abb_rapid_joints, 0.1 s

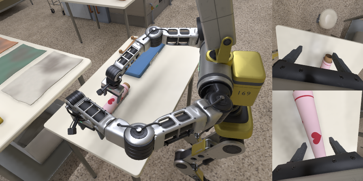R joints 96 -5 -104 62 -96 78 -6, 546 52 898, 30 -9 -95, 91 -25 32, 76. L joints 104 46 -103 74 100 -90 -79, 532 308 957, 0 0 -100, 96 -27 0, 100. Torso joints 359. Base. Camera 137 688 1668, 27 -65 -71, -96 -25 -13
T_ROB_R: MoveAbsJ [96.3,-4.9,-104.2,61.5,-95.9,78.0,-6.4], vmax, fine, tool0;
T_ROB_R: g_MoveTo 75.7;
T_ROB_L: MoveAbsJ [103.9,45.7,-102.7,73.8,100.0,-90.0,-78.6], vmax, fine, tool0;
T_ROB_L: g_MoveTo 100.3;
Set_torso [359.2];
Set_base [0.0,0.0,0.0];

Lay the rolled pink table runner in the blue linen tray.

T_ROB_R: MoveAbsJ [96.3,-6.1,-104.7,61.4,-97.1,77.6,-4.9], vmax, fine, tool0;
Set_base [0.1,0.0,0.0];
